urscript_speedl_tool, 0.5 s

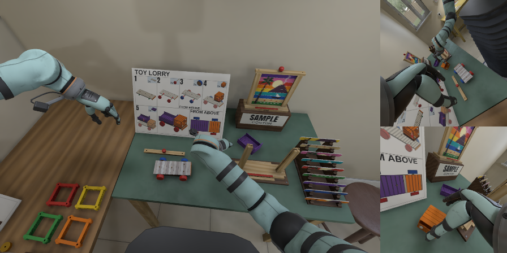R 106 608 387, -13 94 32, 92 0 38, 78, tips 12 -6 105, 18 85 106, 3 84 105. L -256 413 362, 0 100 0, -100 0 2, 30, tips 12 -10 104, 12 -68 105, 5 -36 62. Base. Head 6 49. Camera 685, 0 77 64, 100 0 0

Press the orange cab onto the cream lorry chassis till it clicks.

speedl(in_tool([-0.006, 0.001, 0.022, 0.00, 0.00, 0.00]), a=5) # right
rq_move(8) # right
set_thumb([0.000, 0.000, 0.000]) # right
set_index([0.000, 0.000, 0.000]) # right
set_middle([0.000, 0.000, 0.000]) # right
speedl(in_tool([0.000, -0.001, 0.000, 0.00, 0.00, 0.00]), a=5) # left
rq_move(159) # left
set_thumb([0.000, 0.000, 0.000]) # left
set_index([0.000, 0.000, 0.000]) # left
set_middle([0.000, 0.000, 0.000]) # left
set_base([0.000, 0.000, 0.000])
set_head([0.00, 0.00])
